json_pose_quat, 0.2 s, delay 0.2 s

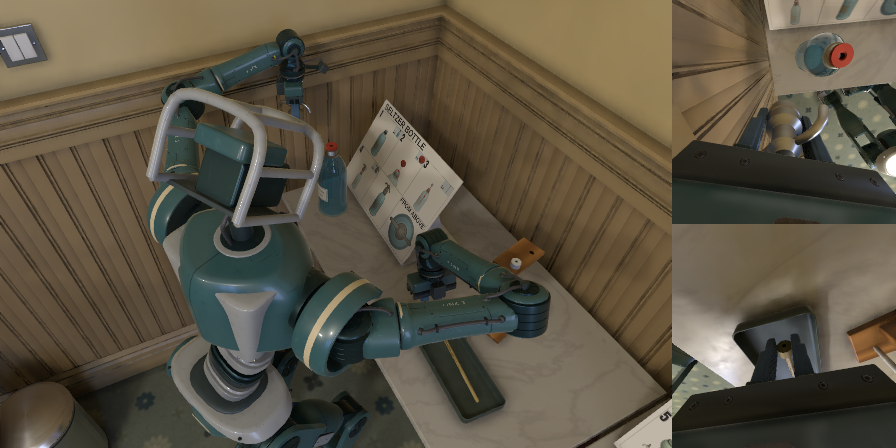R 375 -230 819, -13 -22 -97, 86 -52 0, 20. L 504 345 1084, 0 0 -100, -69 -73 1, 44. Base. Camera -302 -517 1863, 52 46 -72, 66 -75 -1
{"right": {"position": [0.375, -0.230, 0.819], "rotation": [0.064, 0.864, 0.487, -0.110], "gripper": 0.020}, "left": {"position": [0.504, 0.345, 1.084], "rotation": [0.003, 0.929, -0.370, -0.001], "gripper": 0.044}, "base": [0.000, 0.000, 0.000]}

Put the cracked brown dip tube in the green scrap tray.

{"right": {"position": [0.373, -0.230, 0.802], "rotation": [0.064, 0.862, 0.491, -0.110], "gripper": 0.011}, "left": {"position": [0.503, 0.345, 1.085], "gripper": 0.034}}
